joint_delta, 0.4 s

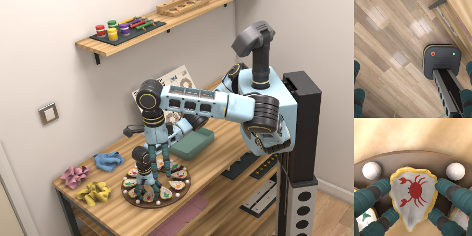R joints 50 -2 -51 49 35 -87 52, 543 -37 37, 0 0 -100, 97 -26 0, 45, tips 19 -29 130, 19 32 131, -19 23 131, -19 -23 130. L joints -17 141 28 77 -43 102 -78, 452 358 524, 0 0 -100, 0 -100 0, 112, tips 19 66 131, 19 -66 131, -19 -66 131, -19 66 131. Torso joints 773. Base. Camera 411 1299 1242, -2 -85 -53, -99 9 -10

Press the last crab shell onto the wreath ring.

R502503501513500488505507t500495500i500505500m500505500r500495500 L502499500502500500501500 B500500500
